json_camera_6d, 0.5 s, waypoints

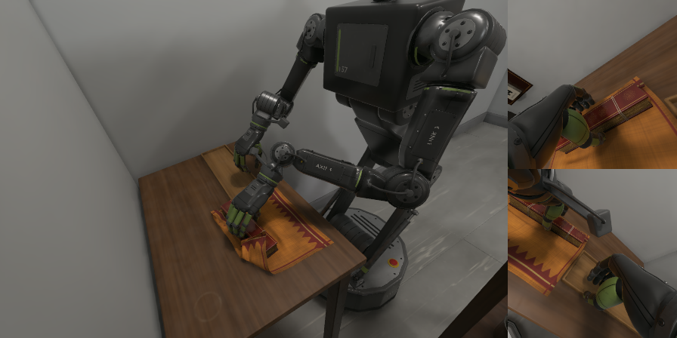R -6 -5 820, 14 79 60, -84 42 -35, 20, tips 15 29 124, 21 65 125, 4 64 125, -13 65 121, -27 67 109. L -27 154 670, -6 88 47, 79 -24 56, 60, tips 15 -9 124, 21 -84 125, 4 -84 125, -13 -85 122, -27 -87 109. Base. Camera 549, -14 -79 -60
{"right": {"position": [-0.006, -0.005, 0.820], "rotation": [0.522, 0.457, -0.720, -0.841, 0.415, -0.346], "gripper": 0.020, "thumb": [0.015, 0.029, 0.124], "index": [0.021, 0.065, 0.125], "middle": [0.004, 0.064, 0.125], "ring": [-0.013, 0.065, 0.121], "little": [-0.027, 0.067, 0.109]}, "left": {"position": [-0.027, 0.154, 0.670], "rotation": [-0.610, -0.407, 0.680, 0.790, -0.243, 0.563], "gripper": 0.060, "thumb": [0.015, -0.009, 0.124], "index": [0.021, -0.084, 0.125], "middle": [0.004, -0.084, 0.125], "ring": [-0.013, -0.085, 0.122], "little": [-0.027, -0.087, 0.109]}, "base": [0.000, 0.000, 0.000]}

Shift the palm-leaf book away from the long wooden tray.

{"right": {"position": [-0.006, -0.005, 0.820], "rotation": [0.522, 0.457, -0.720, -0.841, 0.415, -0.346], "gripper": 0.020, "thumb": [0.015, 0.029, 0.124], "index": [0.021, 0.064, 0.125], "middle": [0.004, 0.064, 0.126], "ring": [-0.012, 0.065, 0.121], "little": [-0.027, 0.067, 0.109]}, "left": {"position": [-0.026, 0.157, 0.673], "rotation": [-0.610, -0.408, 0.680, 0.790, -0.242, 0.563], "gripper": 0.060, "thumb": [0.015, -0.010, 0.124], "index": [0.021, -0.085, 0.125], "middle": [0.004, -0.084, 0.125], "ring": [-0.013, -0.085, 0.122], "little": [-0.028, -0.087, 0.109]}, "base": [0.000, 0.000, 0.000]}
